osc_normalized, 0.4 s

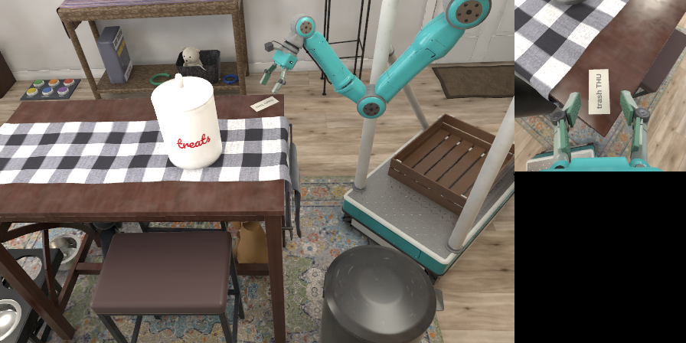R 740 -421 995, 64 -9 -76, -13 -99 1, 62. Camera 1594 527 1815, -45 -56 -70, -74 67 -7

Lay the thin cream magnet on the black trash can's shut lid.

[0.134, -0.003, -0.192, 0.000, 0.000, -0.013, -0.29]
